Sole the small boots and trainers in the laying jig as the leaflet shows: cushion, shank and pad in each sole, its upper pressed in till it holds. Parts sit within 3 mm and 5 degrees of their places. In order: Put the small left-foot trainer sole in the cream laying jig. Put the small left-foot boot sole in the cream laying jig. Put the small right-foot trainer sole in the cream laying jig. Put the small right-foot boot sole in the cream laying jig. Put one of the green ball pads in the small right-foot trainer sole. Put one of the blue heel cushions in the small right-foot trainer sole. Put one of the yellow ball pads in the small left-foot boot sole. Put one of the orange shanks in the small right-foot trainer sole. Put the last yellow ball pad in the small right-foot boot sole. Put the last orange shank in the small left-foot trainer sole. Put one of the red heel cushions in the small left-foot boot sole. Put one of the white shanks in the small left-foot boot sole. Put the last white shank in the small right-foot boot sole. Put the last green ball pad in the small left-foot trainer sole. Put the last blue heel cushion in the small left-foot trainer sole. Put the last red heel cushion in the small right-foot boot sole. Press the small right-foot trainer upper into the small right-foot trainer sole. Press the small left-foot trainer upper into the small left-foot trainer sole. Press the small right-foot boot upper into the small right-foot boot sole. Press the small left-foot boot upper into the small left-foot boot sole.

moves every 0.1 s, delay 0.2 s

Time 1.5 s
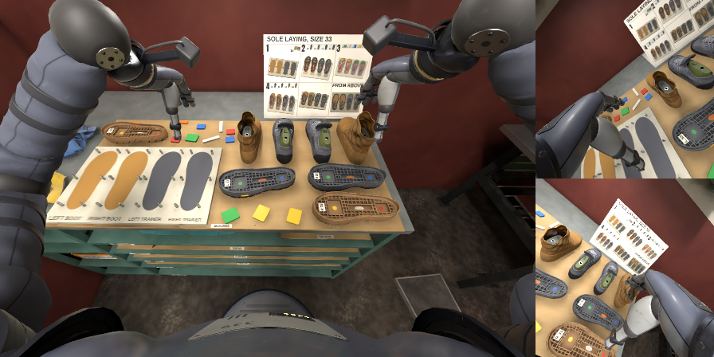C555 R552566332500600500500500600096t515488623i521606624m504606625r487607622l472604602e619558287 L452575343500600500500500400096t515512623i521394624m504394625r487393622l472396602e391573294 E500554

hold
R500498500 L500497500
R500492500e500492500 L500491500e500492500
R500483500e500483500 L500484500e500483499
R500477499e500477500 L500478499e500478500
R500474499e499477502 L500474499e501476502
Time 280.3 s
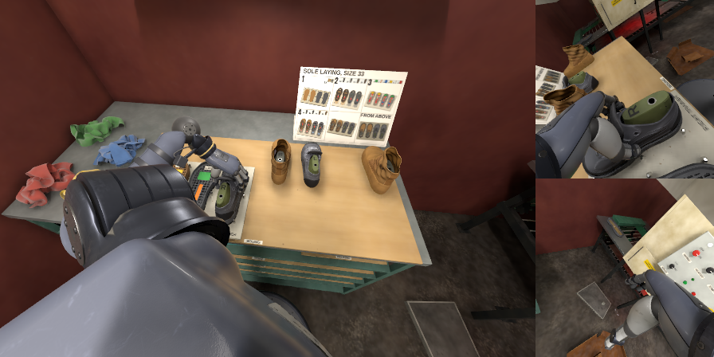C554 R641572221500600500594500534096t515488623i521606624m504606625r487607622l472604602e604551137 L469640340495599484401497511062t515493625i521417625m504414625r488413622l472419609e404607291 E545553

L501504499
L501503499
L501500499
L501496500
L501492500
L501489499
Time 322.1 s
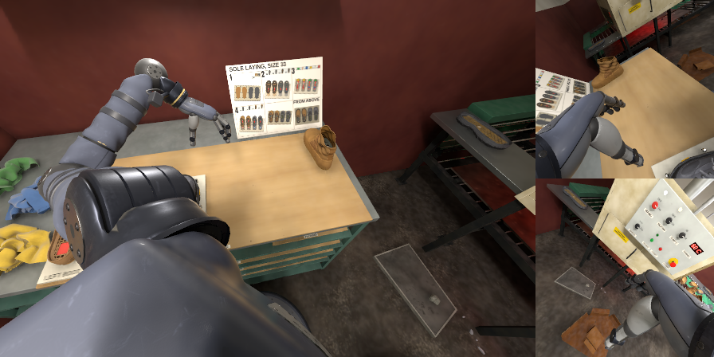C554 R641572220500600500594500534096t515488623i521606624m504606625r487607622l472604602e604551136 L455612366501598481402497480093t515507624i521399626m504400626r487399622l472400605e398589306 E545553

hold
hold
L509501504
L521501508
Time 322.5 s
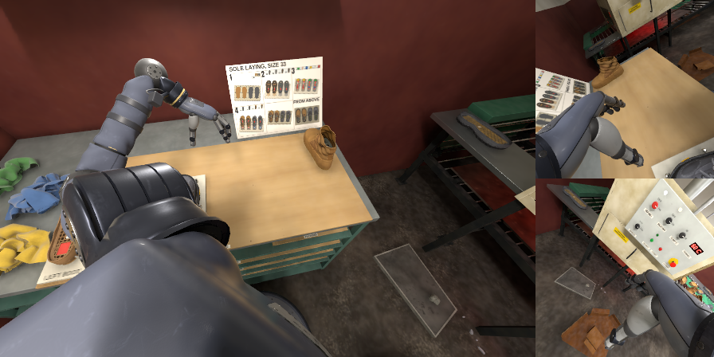C554 R641572221500600500594500534096t515488623i521606624m504606625r487607622l472604602e604551136 L455612366501598480402497480093t515507624i521399626m504400626r487399622l472400605e402595307 E545553

L533500513500500499500
L541500516
L546499517
L549498518
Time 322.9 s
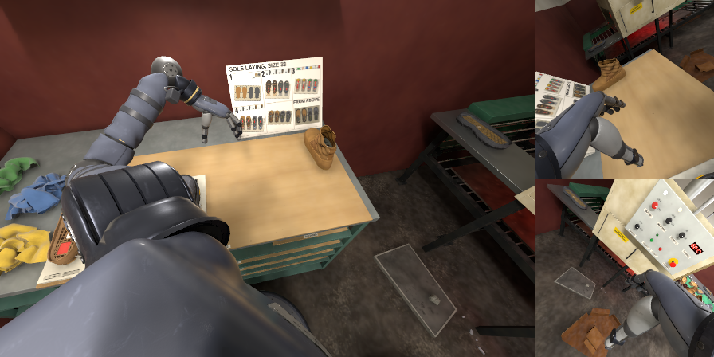C554 R641572220500600500594500534096t515488623i521606624m504606625r487607622l472604602e604551136 L468612371502598480402498480093t515507624i521399626m504400626r487399622l472400605e405591316 E545553

L548499518
L545501518
L542501517
L539500517500499498500e533512520
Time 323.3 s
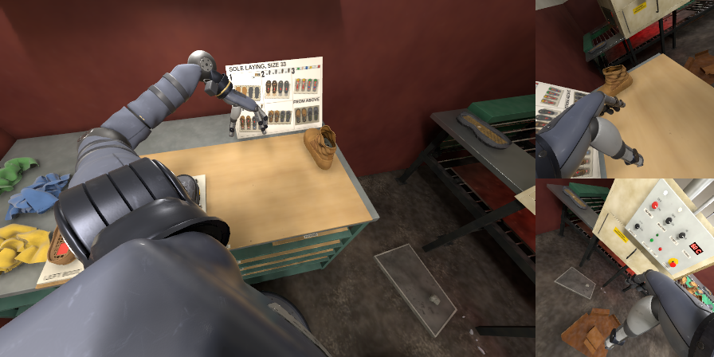C554 R641572220500600500594500534096t515488623i521606624m504606625r487607622l472604602e604551136 L487612378501598480402497481093t515507624i521399626m504400626r487399622l472400605e410583327 E545553

L540500517e543527517
L545500517e548523518
L548499517501500499500
L550499517
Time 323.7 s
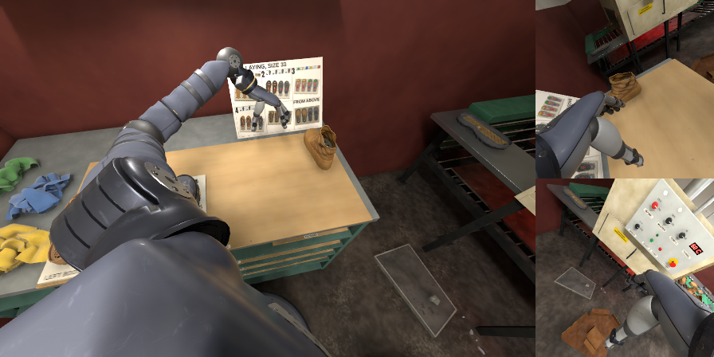C554 R641572220500600500594500534096t515488623i521606624m504606625r487607622l472604602e604551136 L505613385503598479402498480093t515507624i521399626m504400626r487399622l472400605e425585337 E545553

L551499516
L550499516
L549500518501500499500
L549500518
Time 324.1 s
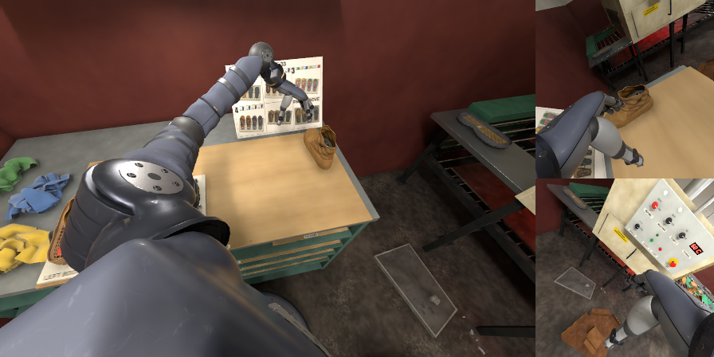C554 R641572221500600500594500534096t515488623i521606624m504606625r487607622l472604602e604551136 L529612394503598479402499480093t515507624i521399626m504400626r487399622l472400605e453588346 E545553

L547504517500500499500
L541514515
L530522512
L514523507
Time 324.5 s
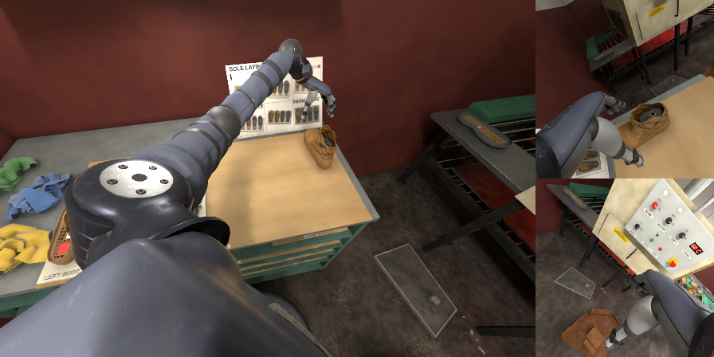C554 R641572221500600500594500534096t515488623i521606624m504606625r487607622l472604602e604551136 L550615401504598478402499480093t515507624i521399626m504400626r487399622l472400605e477582348 E545553

L503519502
L499510501
hold
hold
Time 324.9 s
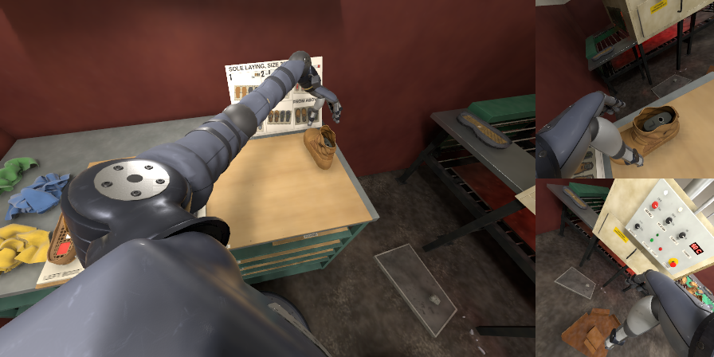C554 R641572220500600500594500534096t515488623i521606624m504606625r487607622l472604602e604551136 L554622403504598479402500480093t515507624i521399626m504400626r487399622l472400605e482581347 E545553

hold
hold
L500507500
L500516499t500499500i500501500m500501500r500501500l499500500
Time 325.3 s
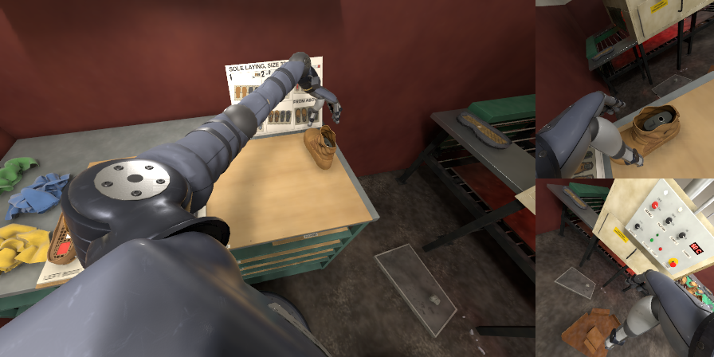C554 R641572220500600500594500534096t515488623i521606624m504606625r487607622l472604602e604551136 L554622403504598479402500480093t515507624i521399626m504400626r487399622l472400605e482582347 E545553

L501525497t500497501i500499500l499500500
L502531496t501490502i500502501m500502500r500504500l500502501
L502534494t500497500i500504500m500503500
L502532493i500503500m500504500r500504500l500502501
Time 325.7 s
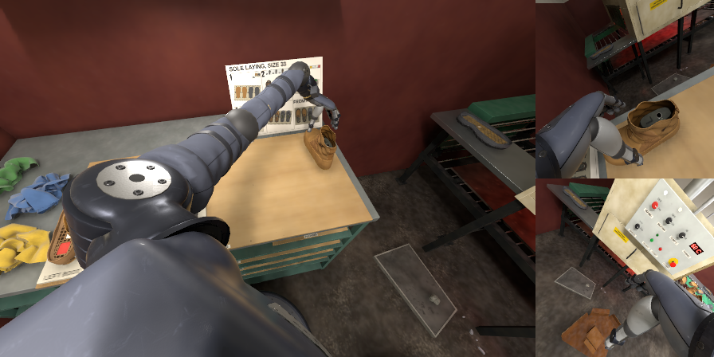C554 R641572220500600500594500534096t515488623i521606624m504606625r487607622l472604602e604551136 L554631402504598479402500480090t515505625i521399626m504400626r487400622l472402605e483584346 E545553

L501525495t500502499i500498499
L500517497t500500499i500495498m500502500
L500509498i500495498
Li500495498
